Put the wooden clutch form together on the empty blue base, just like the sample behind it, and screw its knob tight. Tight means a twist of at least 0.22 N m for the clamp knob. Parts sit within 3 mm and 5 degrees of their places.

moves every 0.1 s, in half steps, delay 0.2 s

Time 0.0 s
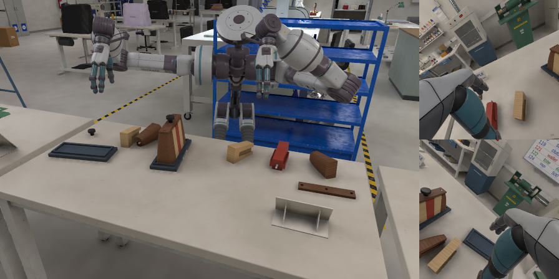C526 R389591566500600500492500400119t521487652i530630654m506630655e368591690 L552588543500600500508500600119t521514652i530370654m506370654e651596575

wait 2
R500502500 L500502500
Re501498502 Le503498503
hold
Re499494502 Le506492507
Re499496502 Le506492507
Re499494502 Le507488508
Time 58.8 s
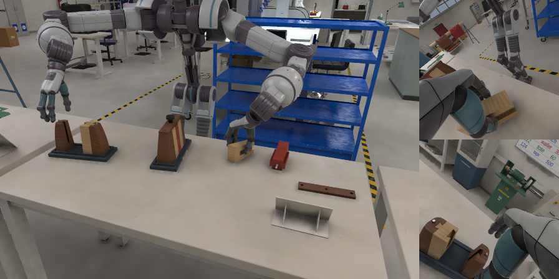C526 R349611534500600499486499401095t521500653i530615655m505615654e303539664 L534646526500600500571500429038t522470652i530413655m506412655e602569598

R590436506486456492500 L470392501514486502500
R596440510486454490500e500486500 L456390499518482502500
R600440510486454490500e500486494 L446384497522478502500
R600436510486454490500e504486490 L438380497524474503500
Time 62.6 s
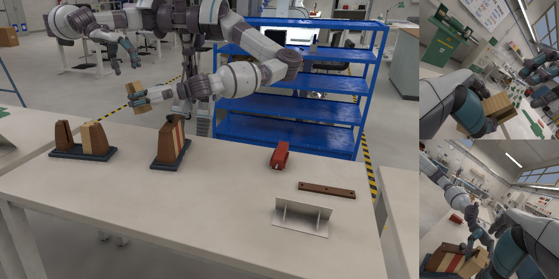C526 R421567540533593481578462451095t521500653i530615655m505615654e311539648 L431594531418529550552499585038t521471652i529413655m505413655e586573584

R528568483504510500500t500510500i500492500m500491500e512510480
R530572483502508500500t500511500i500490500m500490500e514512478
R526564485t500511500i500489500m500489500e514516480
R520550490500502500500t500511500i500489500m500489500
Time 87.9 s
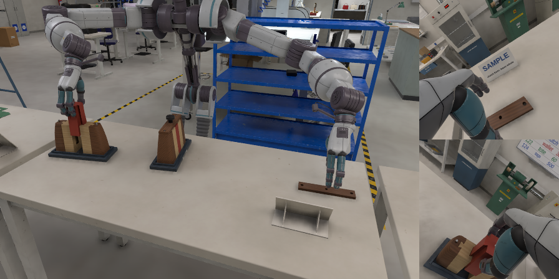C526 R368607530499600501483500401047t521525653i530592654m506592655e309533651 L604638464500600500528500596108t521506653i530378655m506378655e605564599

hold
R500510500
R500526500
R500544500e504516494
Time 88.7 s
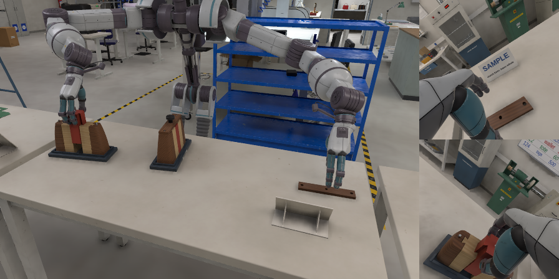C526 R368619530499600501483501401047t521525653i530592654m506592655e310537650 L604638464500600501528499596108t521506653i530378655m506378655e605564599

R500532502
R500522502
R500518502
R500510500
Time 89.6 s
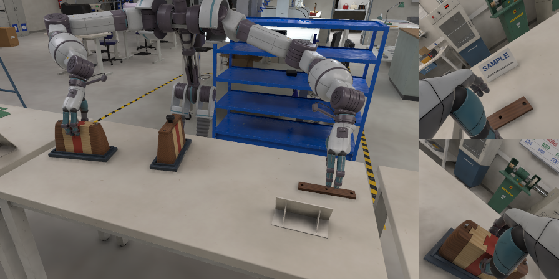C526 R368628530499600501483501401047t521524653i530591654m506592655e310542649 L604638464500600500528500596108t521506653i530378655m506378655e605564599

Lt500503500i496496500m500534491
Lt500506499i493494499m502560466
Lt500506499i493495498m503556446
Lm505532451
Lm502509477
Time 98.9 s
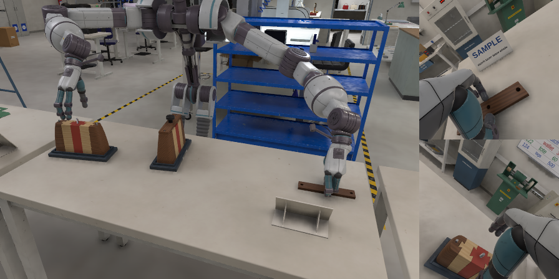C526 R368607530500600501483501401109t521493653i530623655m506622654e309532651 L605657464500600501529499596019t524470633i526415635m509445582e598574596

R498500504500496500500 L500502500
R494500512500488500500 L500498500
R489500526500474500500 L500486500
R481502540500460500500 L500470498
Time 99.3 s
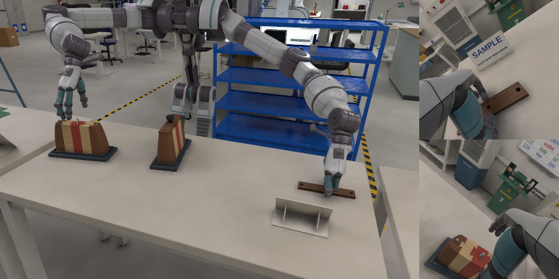C526 R367607531499600501486501401109t521493653i530623655m506622654e308532653 L605657464500600501529499596020t525470633i526415635m509445579e598574596

R475502551500452498500 L496448500
R471504557500446498500e473496567 L490434506
R471504557500444498500 L474426511
R471502555500444498500 L452426515500498500500
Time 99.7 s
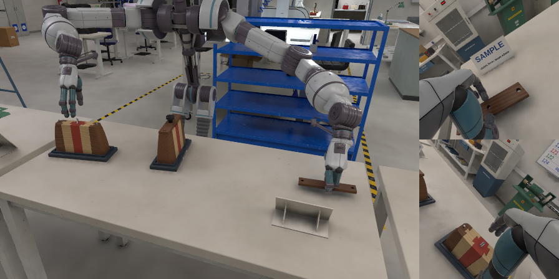C526 R363608541499600501518501402109t521493653i530623655m506622654e303532664 L604648465500600500529500596020t525470633i526415635m509445579e602569598

R473502555502444498500 L426432522
R473500553502444498500 L407432528
R473496555502444498500 L395434532500500502500
R473500557502444498500 L393436534500498502500
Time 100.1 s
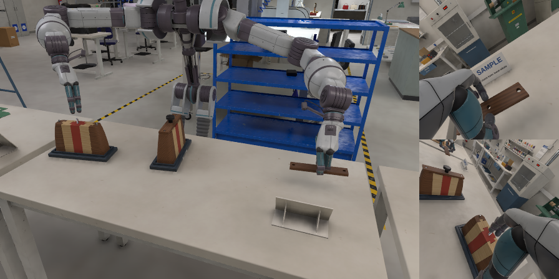C526 R358607552498600500555501416109t521493653i530623655m506622654e299534675 L591634469501600500528500596020t525470633i526415635m509445579e610560604

R473504559502444498500e493516526 L393438530
R475508559502444498500e494512520 L389438527e506478500
R475510557502444498500e496514514 L387444525502500502500
R473510555502444498500e500514506 L385450529502498502500
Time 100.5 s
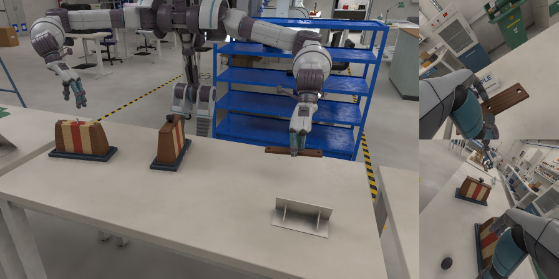C526 R352608564499600499583500444109t521493653i530623655m506622654e298538682 L569621475501600500526500596020t525470633i526415635m509445579e613554607

R471520555504444500500e500514500 L383466531
R473532557504444500500e502514496 L383480531
R477542553504446500500e502518494 L379492531
R479542546502450500500e504516494 L375490531500498500500
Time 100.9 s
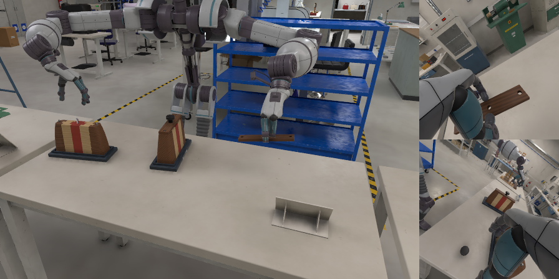C526 R347612575500600499598500480109t521493653i530623655m506622654e297541683 L545614482500600500525500597019t525469633i526415635m509445579e611555604

R485540536502462500500e502514492 L373496535
R491528524502476500500 L377494537500498500500
R496514512502488500500 L381492537
R498502504502494502500 L379484533500498500500
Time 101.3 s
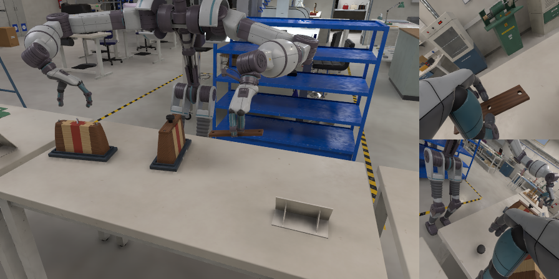C526 R344620582501600499600499507109t521493653i530623655m506622654e298543683 L520612488500600500524500597019t525469633i526415635m509445579e605561598

L375488535
L371494537e435536449
L371498537500498500500e429534450
L375500535e423536450
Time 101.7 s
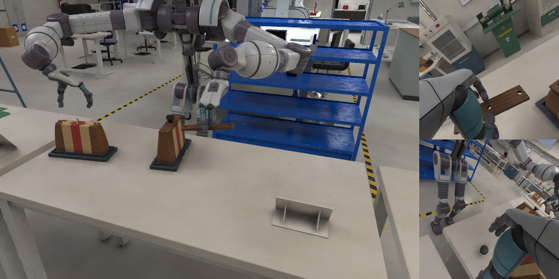C526 R344620583500600500600500510109t521493653i530623655m506622654e298543682 L494610496500600500523500597019t525469633i526415635m509445579e594569589

L375504535e417540450
L377502535502500500500e411536450
L377498535500498500500e407532452
L377500537e403530456
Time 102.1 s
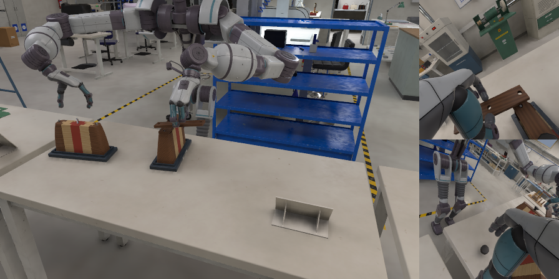C526 R343620583500600500600500509109t521493653i530623655m506622654e298543682 L469610503500600500522500598019t525469633i526415635m509445579e577576578

L377504537500498500500e399530460
L377500533e395524462
L377500531500498500500e389520464
L375500531e385516469
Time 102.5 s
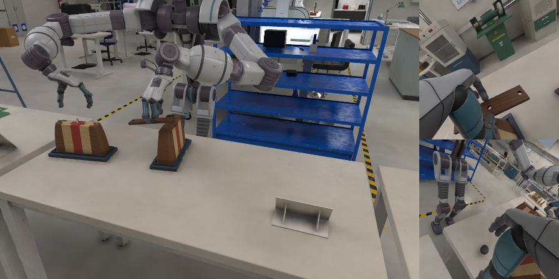C526 R343620583500600500600500509109t521493653i530623655m506622654e298543682 L444610510500600500520500598019t525469633i526415635m509445579e557582570

L375496533e383512473
L379494535500498500500t501490496i501510497m500500499e385508479
L381498535e386508485
L377500535e382504489
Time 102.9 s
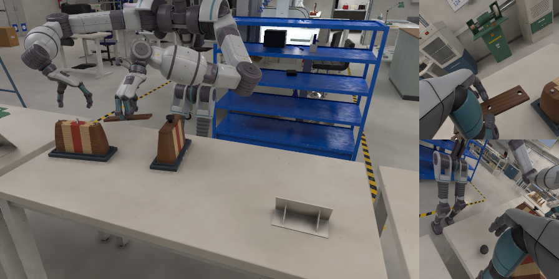C526 R343620583500600500600500510109t521493653i530623655m506622654e298543682 L418609516500600501519499598019t525469633i526415635m509445579e533585564

L375498533498498500500e380500495
L375498533e378496499
L377494533e382492503
L383494533e386490509
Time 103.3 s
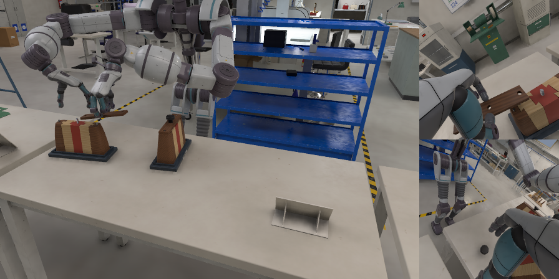C526 R343620583500600500600500510109t521493653i530623655m506622654e298543682 L393609523500600501518499598019t525469633i526415635m509445579e509585563

L399500530498498500500e402492512
L417506524e420494514
L444518517
L472524509
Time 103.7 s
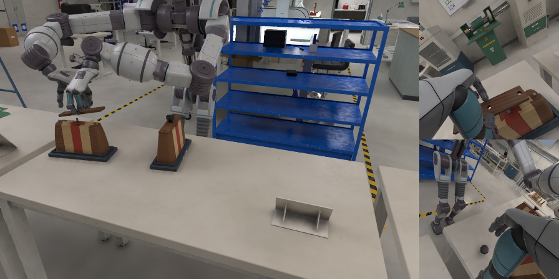C526 R343620583500600500600500509109t521493653i530623655m506622654e298543682 L372609529501600500517500599019t525469633i526415635m509445579e488583565

L492522502
L500516498500500502500
L500506498
hold
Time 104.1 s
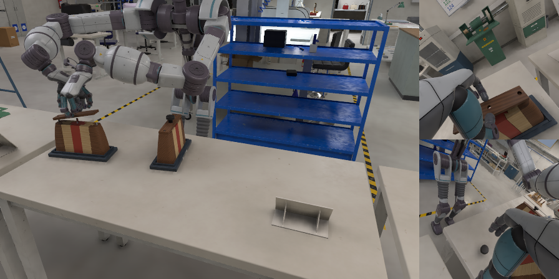C526 R344620583500600500600500510109t521493653i530623655m506622654e298543682 L368614530501600500517500599019t525469633i526415635m509445579e485585566

hold
hold
hold
L502500500
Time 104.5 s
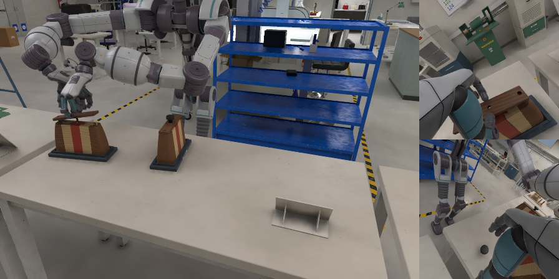C526 R343620583500600500600500509109t521493653i530623655m506622654e298543682 L368614530500600500517500599019t525469633i526415635m509445579e485585567

hold
L502498500
L502498500
hold
hold
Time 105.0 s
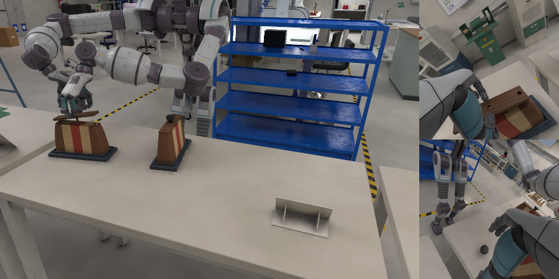C526 R343620583500600500600500509109t521493653i530623655m506622654e298543682 L368614530500600500517500599019t525469633i526415635m509445579e485585566

hold
L500500500500500504500
L500500502502498508500
L502502502502498512500
L502502500502500512500
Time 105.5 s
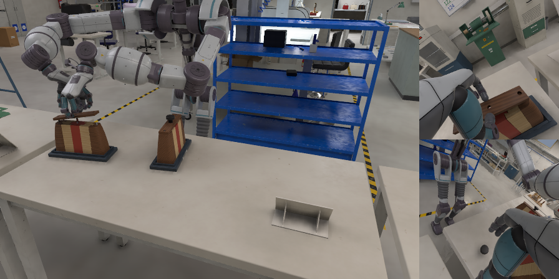C526 R343620583500600500600500509109t521493653i530623655m506622654e298543682 L368614530498600500516500599019t525469633i526415635m509445579e486586567

L502504500502500512500
L500502500502500514500
L502504500502498514500
L502504500502498512500
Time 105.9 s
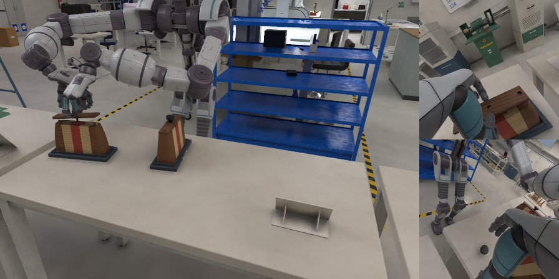C526 R343620583500600500600500509109t521493653i530623655m506622654e298543682 L368614530489599502516500599019t525469633i526415635m509445579e490590567

L500506502502500510500
L498508500
L500512500
R500500500 L500510500e502498498
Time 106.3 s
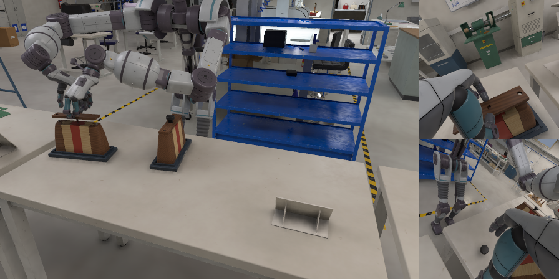C526 R343620583500600500600500509109t521493653i530623655m506622654e298543682 L368615530482598503516499599019t525469633i526415635m509445579e493593569

L500512500
L500500500
hold
hold
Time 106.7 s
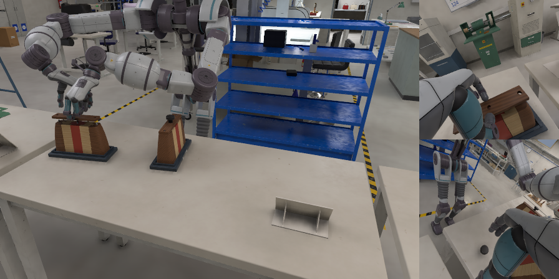C526 R344620583500600500600500509109t521493653i530623655m506622654e298543682 L368616530482598503516500599019t525469633i526415635m509445579e493592568

hold
hold
hold
L500498500
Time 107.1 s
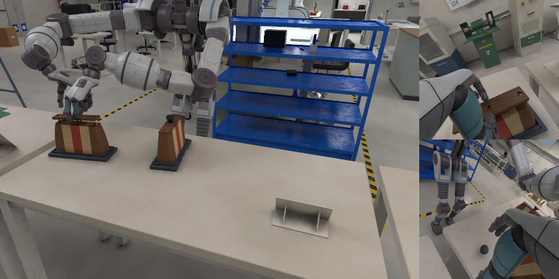C526 R343620583500600500600500509109t521493653i530623655m506622654e298543682 L368616530482598503516499599019t525469633i526415635m509445579e493592568

L500494498
L500492500
L502490502
L502492502t499491496i501511496
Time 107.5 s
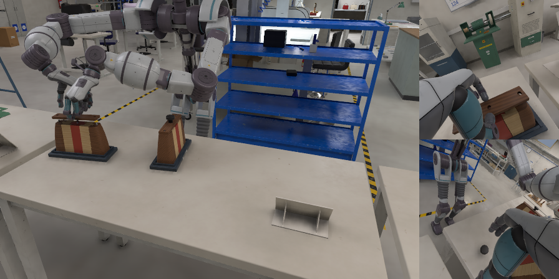C526 R343620583500600500600500509109t521493653i530623655m506622654e298543682 L368615530482598503516499599019t525469633i526415635m509445579e493592568

L500492500
hold
L500498500
hold
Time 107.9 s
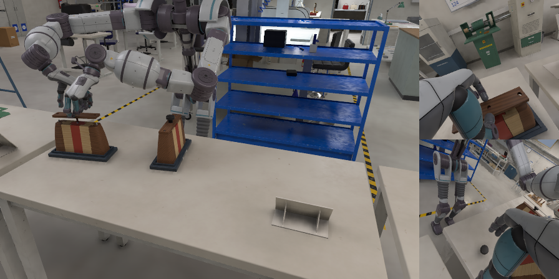C526 R343620583500600500600500509109t521493653i530623655m506622654e298543682 L368614530482598503516499599019t524469633i525415636m509445579e493592568

hold
L500500500500498502500
L500504500500498506500
L500508502500498506500
L502512500
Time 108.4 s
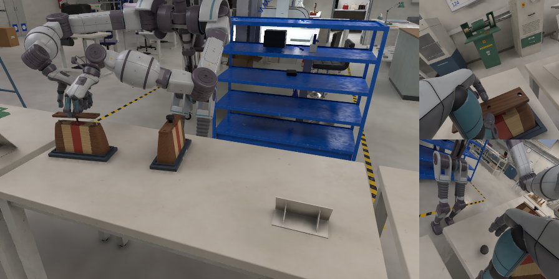C526 R343620583500600500600500509109t521493653i530623655m506622654e298543682 L368614530481598503515500599019t524469633i525415636m509445579e493592568

L500512500
L500514500
L498514502
L500512502
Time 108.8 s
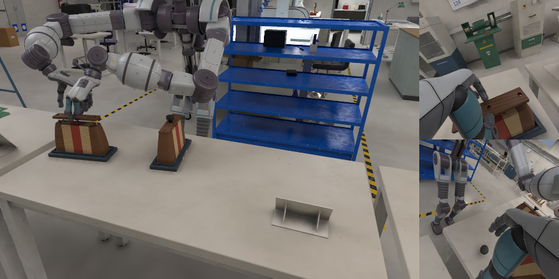C526 R344620583500600500600500509109t521493653i530623655m506622654e298543682 L368616530479598503514500599019t524469633i525415636m509445579e494594569

L500512502
L500512500
L500512500
L500512498
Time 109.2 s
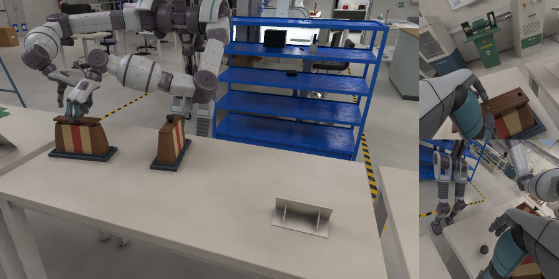C526 R344620583500600500600500509109t521493653i530623655m506622654e298543682 L368619531479598503514500599019t524469633i525415636m509445579e495595570

L502514498
L502514498
hold
L500500500
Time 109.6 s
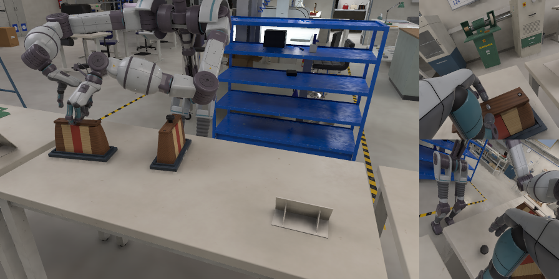C526 R343620583500600500600500509109t521493653i530623655m506622654e298543682 L368621530479598503514500599019t524469633i525415636m509445579e495597570

hold
hold
hold
hold
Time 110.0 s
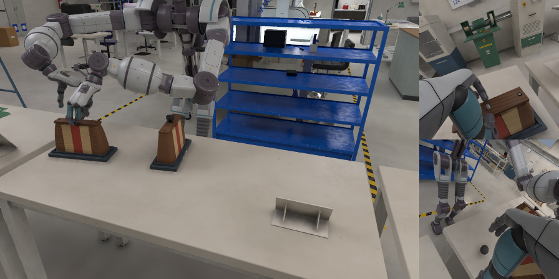C526 R344620583500600500600500509109t521493653i530623655m506622654e298543682 L368621530479598503514500599019t524469633i525415636m509445579e495597570

hold
R510504496 L500498500t501493498i502509497
R524510491 L500496500t500498499i500503499
R544518483 L500494500t500501500i500499500
R556524479 L500492500
R562526479e511510464 L502482500t500502500i500499500
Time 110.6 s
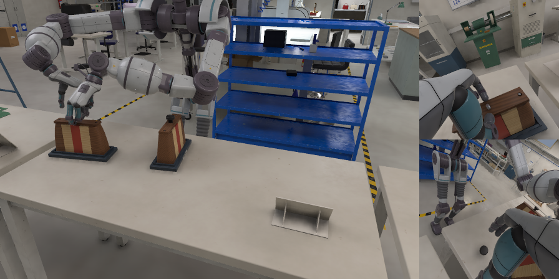C526 R347621582500600500600500510109t521493653i530623655m506622654e298545680 L368621530479598503514500599019t524469633i525415636m509445579e495596570

R560526481e511508466 L506470500t500502500i500497500m500501502
R542516485 L520452494500506500500t500506500i499494499m500501507
R524512493 L540446487498516498500t500508505i499492503m500502509
R508504498 L569452476496528496500t497510511i497490509m500501509
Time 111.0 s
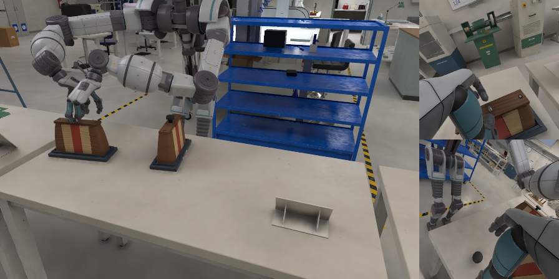C526 R357625578500600500600500510109t521493653i530623655m506622654e300546674 L368617530479598503514500599021t524471633i525414636m509445579e495595570

L593464470496538494500t496510515i497490514m500500507e607474476
L613478463496544492500t498508514i498496512m500499505e628472479
L621480459496548492500t501504508e634470487
L625482461496548492500i500498504e634468497
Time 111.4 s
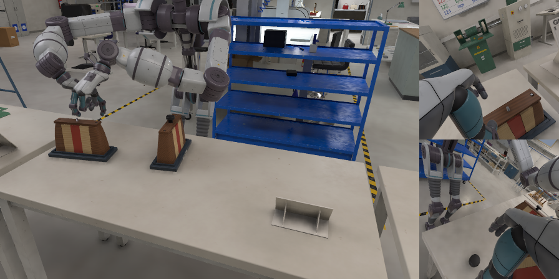C526 R360627577500600500600500509109t521494653i530623655m506622654e301547672 L384607526483599504535502594040t520483646i522400647m509446591e515589564

L625480463496548494500e630466503
L625482467496548494500e624466509
L627486467496548492500t499502500e616466515
L627482463496548492500e606462520
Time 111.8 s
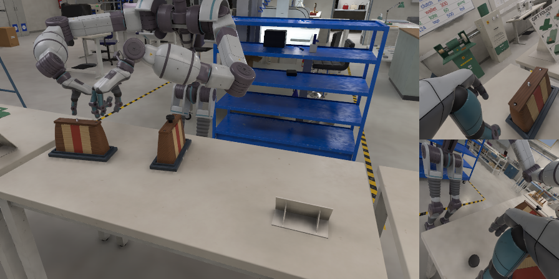C526 R360627577500600500600500509109t521494653i530623655m506622654e301547672 L409604518490599504564504577044t522485652i521397653m509446592e542582565

L627480461496548492500e594460520
L619484463498544494500e580466520
L605490468498540494500
L575494474498528496500
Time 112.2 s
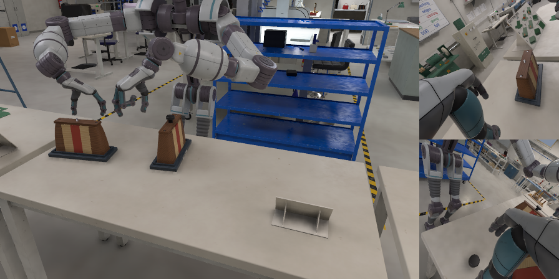C526 R360627577500600500600500509109t521494653i530623655m506622654e301547672 L435600511497600501586502551046t521487652i522397653m509446592e561575569

L546498483500516496500
L520502492
hold
L500500500500500500500
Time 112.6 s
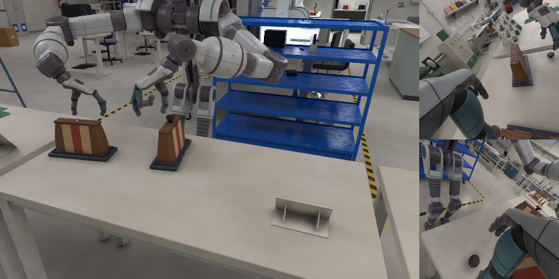C526 R360627577500600500600500509109t521494653i530623655m506622654e301547672 L449599507500600500594500535046t521487652i522397653m509446592e567573571

hold
hold
hold
Rt500499500i500501500
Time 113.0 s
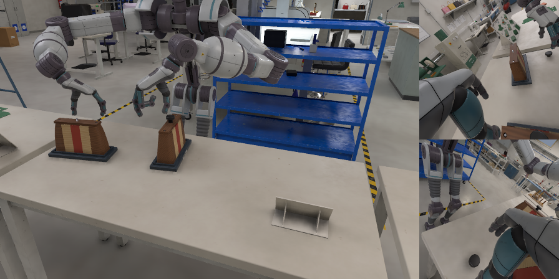C526 R360627577500600500600500509109t521494653i530623655m506622654e301547672 L449599506500600500594500535046t521487652i522397653m509446592e567573571

Rt500497500i501503500m501503500
Rt500495499i503506499m502506500
Rt500494499i503506499m503507500
Rm502505500
hold
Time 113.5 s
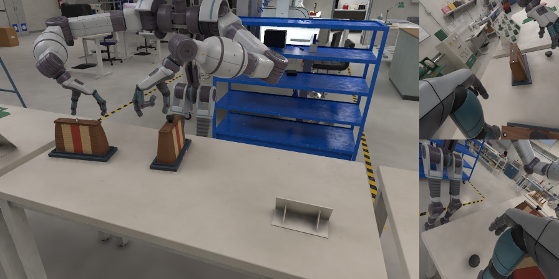C526 R360627577500600500600500509117t521490653i532627654m507626655e301547672 L449599506500600500594500535046t521487652i522397653m509446592e567573571

hold
hold
R500528500t500502501i500496501m500498500
R500554498t500505501i500492501m500495500
R500578500t500508501i500490501m500492500e508528488
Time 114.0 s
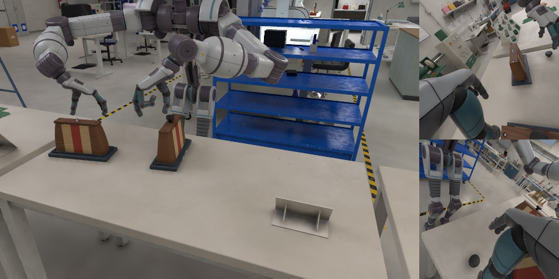C526 R360628577500600500600500509119t521486652i533629654m509629655e301548672 L449599506500600500594500535046t521487652i522397653m509446592e567573571

R500580500t500510501i500490500m500490500e508526488
R500572500t501512501i500490500m500489500e508526490 L500498498
R500556500i500490500m500489500e506524492
R500534500t500504499i500490500m500489500
